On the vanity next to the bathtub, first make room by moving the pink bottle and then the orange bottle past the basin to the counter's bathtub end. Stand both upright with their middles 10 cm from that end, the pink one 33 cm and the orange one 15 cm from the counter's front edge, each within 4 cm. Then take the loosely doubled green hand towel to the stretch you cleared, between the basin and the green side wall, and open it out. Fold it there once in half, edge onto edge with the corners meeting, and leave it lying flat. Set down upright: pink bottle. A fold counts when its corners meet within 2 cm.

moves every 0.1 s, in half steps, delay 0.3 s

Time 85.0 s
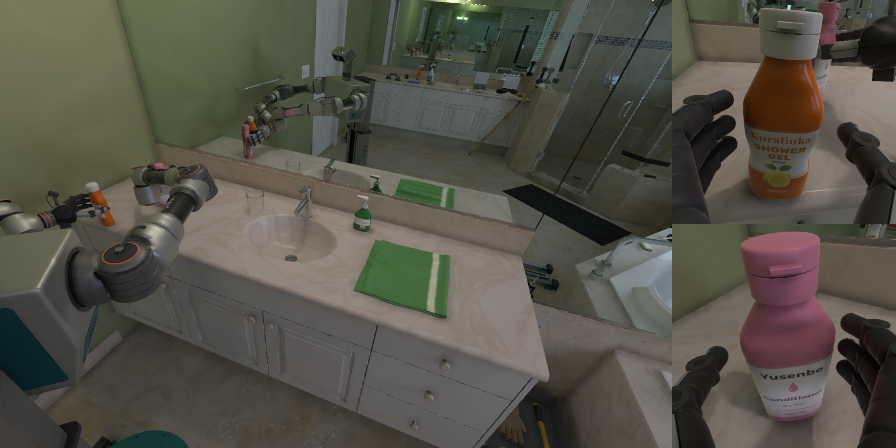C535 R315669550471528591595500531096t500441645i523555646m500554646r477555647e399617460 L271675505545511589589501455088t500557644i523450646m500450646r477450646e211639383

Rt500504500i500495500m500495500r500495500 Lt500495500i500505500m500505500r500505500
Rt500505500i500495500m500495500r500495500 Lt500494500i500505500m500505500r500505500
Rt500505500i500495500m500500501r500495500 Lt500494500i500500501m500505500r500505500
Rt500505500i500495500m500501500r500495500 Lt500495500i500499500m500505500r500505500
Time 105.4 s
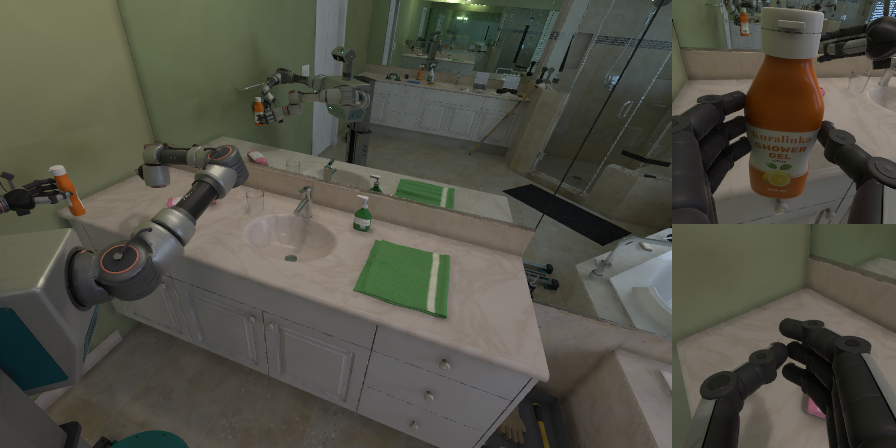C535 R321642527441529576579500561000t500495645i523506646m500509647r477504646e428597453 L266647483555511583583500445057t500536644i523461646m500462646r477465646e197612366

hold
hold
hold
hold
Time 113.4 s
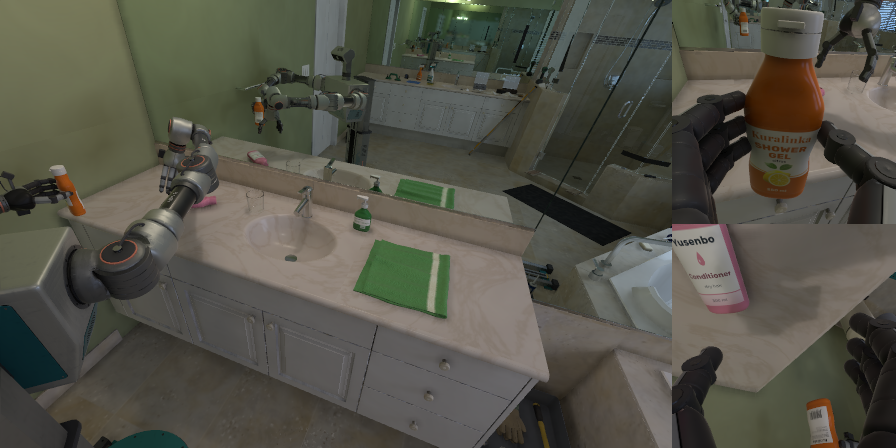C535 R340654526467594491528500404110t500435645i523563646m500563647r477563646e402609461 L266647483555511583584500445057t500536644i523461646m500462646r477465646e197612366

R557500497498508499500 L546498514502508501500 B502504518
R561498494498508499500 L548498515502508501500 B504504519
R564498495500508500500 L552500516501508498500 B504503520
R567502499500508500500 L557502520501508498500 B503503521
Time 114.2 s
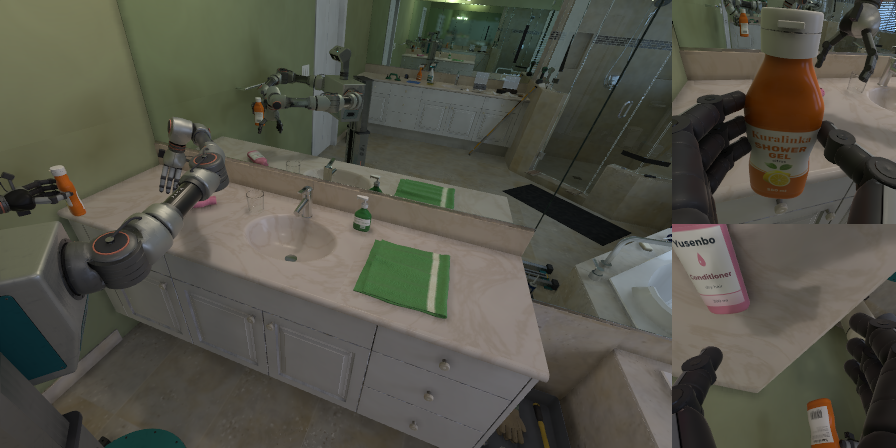C535 R340654526467594491528500404110t500435645i523563646m500563647r477563646e410609466 L266648484555511583583500445057t500536644i523461646m500462646r477465646e199611365

R574500493498510499500 L562498518500510500500 B505504523
R575502495500508500500 L559500519500508500500 B504503523
R574500493500508500500 L560498517500508500500 B504503523
R572500492499508502500 L561498515500510500500 B504504523
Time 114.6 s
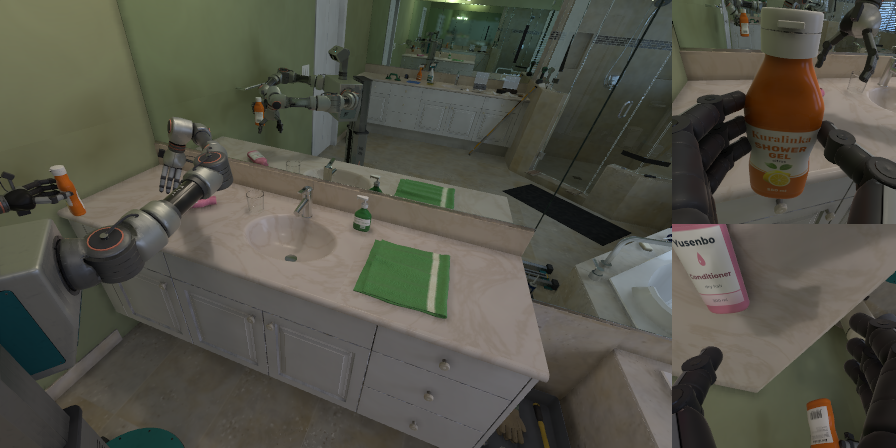C535 R340654526467594491528501404110t500435645i523563646m500563647r477563646e412608467 L266647483555511583583500445057t500536644i523461646m500462646r477465646e200611365

R570498491500508500500 L557498514500510500500 B505503522
R567500494498508499500 L552500516500508500500 B505502521
R563502497498508499500 L551500518500508500500 B504503520
R561500494500508500500 L550498515500508500500 B504503519
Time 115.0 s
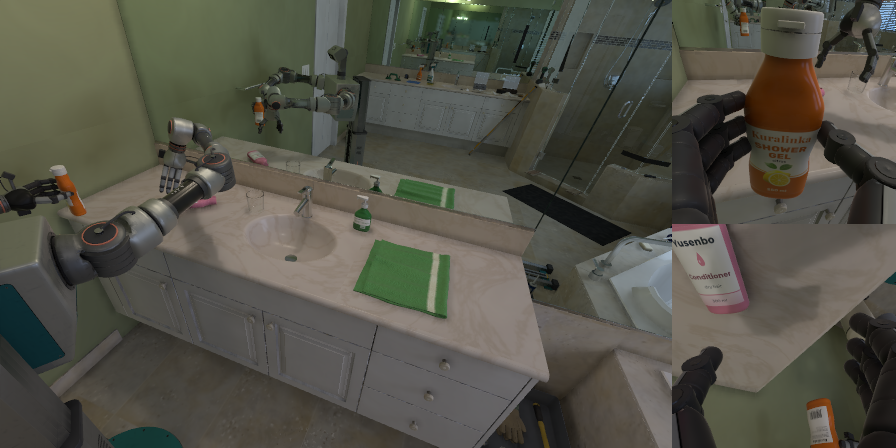C535 R340654526467594491528501404110t500435645i523563646m500563647r477563646e413610469 L266647483555511583583500445057t500536644i523461646m500462646r477465646e202610364

R555496492500508500500 L546496509500506500500 B504502518
R552498495500506500500 L541498510500506500500 B503502517
R547500495500506500500 L539500511502506501500 B503502515
R543502495 L535500509502504501500 B503502513
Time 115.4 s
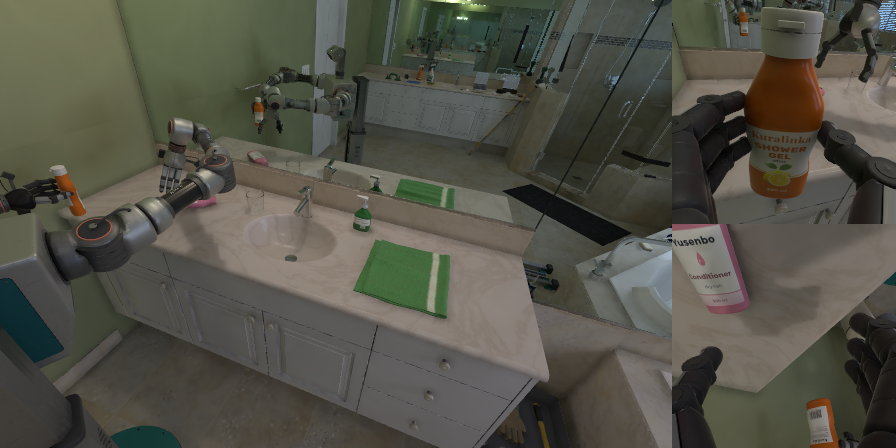C535 R340654526467594491528500404110t500435645i523563646m500563647r477563646e414612470 L266647484555511583583500445057t500536644i523461646m500462646r477465646e204609364

R538502498498504499500 L531500508500504500500 B503501512
R531500497498504499500 L523498507500504500500 B502501510
R525500497500504500500 L521498506500504500500 B501501508
R519498495 L514498501 B502500506
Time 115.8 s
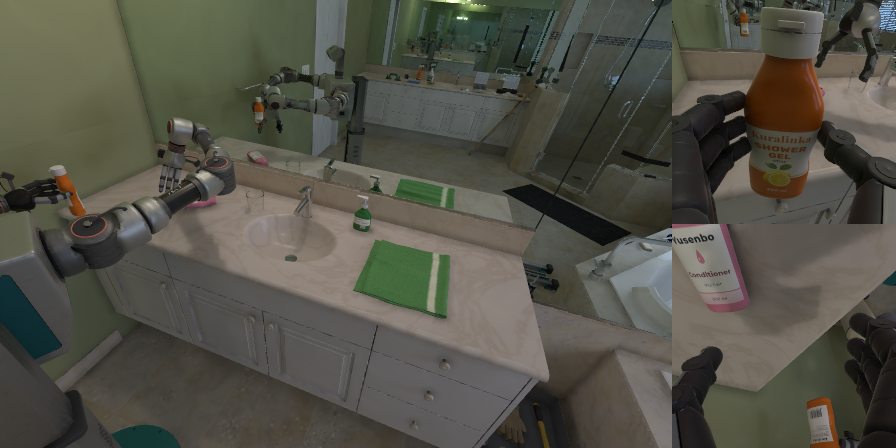C535 R340654526467594491529501404110t500435645i523563646m500563647r477563646e413614470 L266647483555511583584500445057t500536644i523461646m500462646r477465646e205609363

R513498499 L510498502 B501501504
R506500500 L506500502
hold
hold
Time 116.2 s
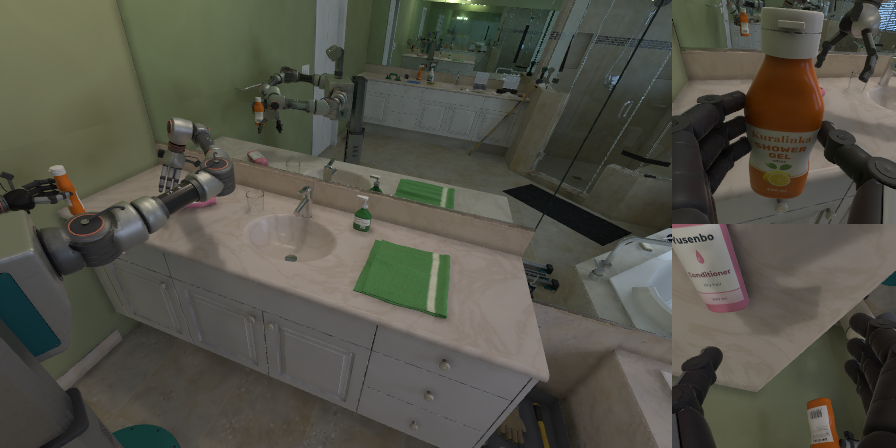C535 R339654526467594491529500404110t500435645i523563646m500563647r477563646e413615470 L266647483555511583584500445057t500536644i523461646m500462646r477465646e206609363

hold
hold
hold
hold
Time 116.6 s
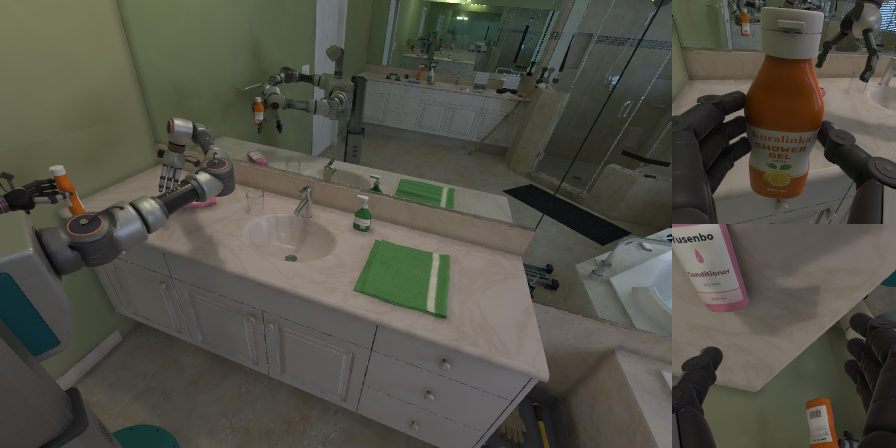C535 R340654526467594490529500404110t500435645i523563646m500563647r477563646e413615470 L266647483554511583584500445057t500536644i523461646m500462646r477465646e206609363

hold
hold
hold
hold
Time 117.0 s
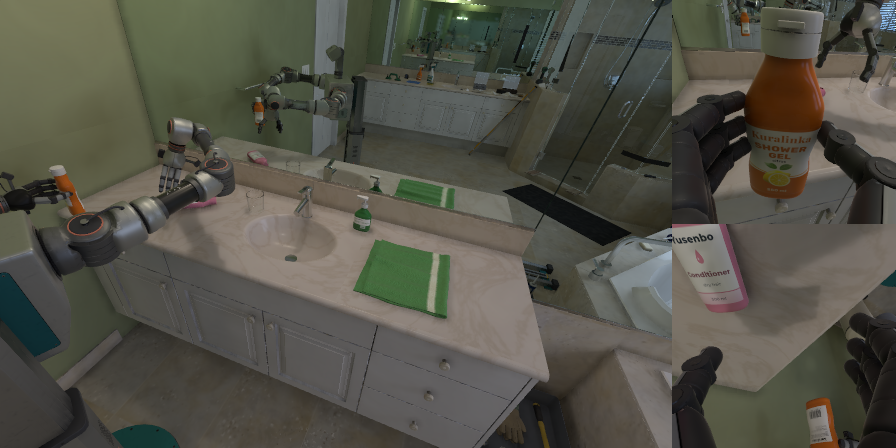C535 R339654526467594490529500404110t500435645i523563646m500563647r477563646e413615470 L266647483554511583584500445057t500536644i523461646m500462646r477465646e206609363

hold
hold
hold
hold
